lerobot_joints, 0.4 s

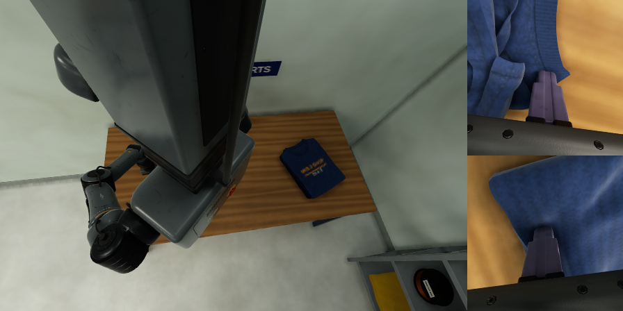R joints 54 45 -114 100 -42 -32 87, 289 -236 22, 1 1 -100, -76 65 0, 0. L joints 60 -7 -120 53 -53 -9 115, 405 -31 14, 0 0 -100, 64 77 0, 0. Torso joints 611. Base. Camera -174 143 1271, 20 -40 -89, -82 -57 8
{"right_j1.pos": 54.2, "right_j2.pos": 44.6, "right_j3.pos": -113.8, "right_j4.pos": 99.6, "right_j5.pos": -42.1, "right_j6.pos": -31.7, "right_j7.pos": 86.7, "right_grip.pos": 0, "left_j1.pos": 60.4, "left_j2.pos": -7.2, "left_j3.pos": -120.2, "left_j4.pos": 53.5, "left_j5.pos": -52.6, "left_j6.pos": -9.4, "left_j7.pos": 115.5, "left_grip.pos": 0, "t1.pos": 610.5, "forward.pos": 0.0, "left.pos": 0.0, "turn_left.pos": 0.0}

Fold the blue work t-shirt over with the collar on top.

{"right_j1.pos": 53.8, "right_j2.pos": 46.4, "right_j3.pos": -114.4, "right_j4.pos": 100.7, "right_j5.pos": -41.1, "right_j6.pos": -32.2, "right_j7.pos": 85.5, "right_grip.pos": 0, "left_j1.pos": 60.0, "left_j2.pos": -7.3, "left_j3.pos": -120.4, "left_j4.pos": 52.9, "left_j5.pos": -52.1, "left_j6.pos": -9.5, "left_j7.pos": 115.2, "left_grip.pos": 0, "t1.pos": 610.1, "forward.pos": -0.1, "left.pos": -0.1, "turn_left.pos": 0.0}
